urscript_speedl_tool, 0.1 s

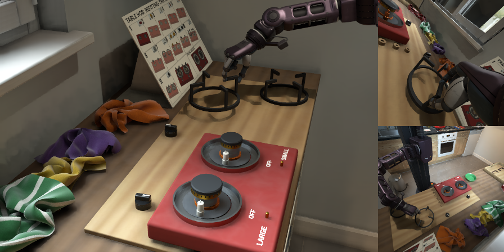R 127 483 1144, -21 97 -10, -88 -23 -41, 22, tips 12 16 104, 12 63 105, 5 38 52, -9 35 47, -18 35 43. Base. Camera 586, 0 49 87, 100 0 0

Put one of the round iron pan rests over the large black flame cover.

speedl(in_tool([0.159, 0.104, -0.049, -0.01, 0.00, -0.08]), a=5)
rq_move(236)
set_thumb([0.000, 0.000, 0.000])
set_index([0.000, 0.000, 0.000])
set_middle([0.000, 0.000, 0.000])
set_ring([0.000, 0.000, 0.000])
set_little([0.000, 0.000, 0.000])
set_base([0.000, 0.000, 0.00])
